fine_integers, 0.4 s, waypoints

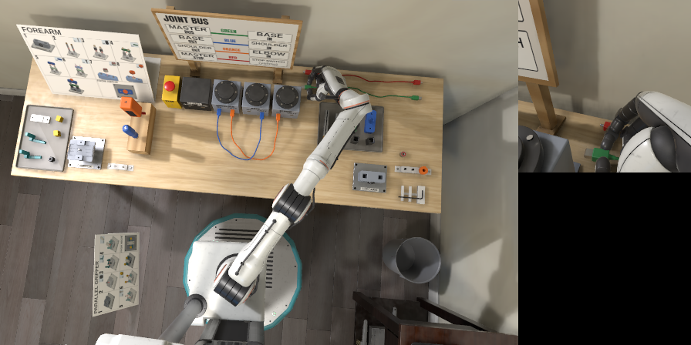R 821 -247 817, 2 52 -85, 100 -8 -2, 1, tips 24 49 154, 27 80 157, 9 64 90, -14 59 81, -31 59 73. Base. Camera 273 -74 2205, 14 1 -99, 5 -100 0
82101,-24714,81680,-19878,-18289,-5415,131,2439,4944,15411,2746,8049,15662,944,6361,8976,-1441,5942,8060,-3095,5888,7270,0,0,0

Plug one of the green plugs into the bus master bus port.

82383,-26509,87151,-21531,-16485,-5154,0,2668,7171,14279,3005,5848,14294,944,6361,8876,-1441,6142,7860,-3023,5849,7283,1,-10,0
